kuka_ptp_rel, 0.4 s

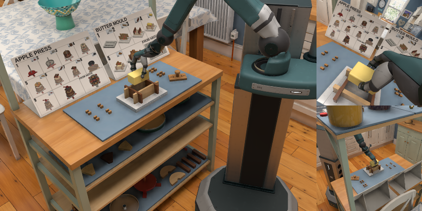R joints 98 39 111 -11 29, 7 -585 150, 27 -16 -95, -51 -86 0, 48, tips 15 13 124, 21 76 125, 4 76 125. Torso joints 706. Base. Camera 1298 -49 961, -77 -26 -59, -29 95 -4

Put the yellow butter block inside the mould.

PTP_REL {A1 -0.22, A2 0.10, A3 1.34, A4 -1.28, A5 -2.06}
GRIP(33.9)
